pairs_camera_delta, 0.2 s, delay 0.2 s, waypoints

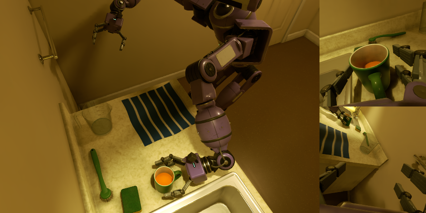R -269 -314 1168, -16 94 -29, -92 -25 -30, 128. L 13 286 887, -93 35 11, -22 -77 60, 108. Camera 932, 0 -61 -79

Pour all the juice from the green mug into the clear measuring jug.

R: position x=+1 y=+0 z=-1 rotation rx=+0.7 ry=-0.6 rz=+0.2 grip=+1 | L: position x=-5 y=+1 z=+0 rotation rx=+0.4 ry=-0.5 rz=-0.3 grip=-8
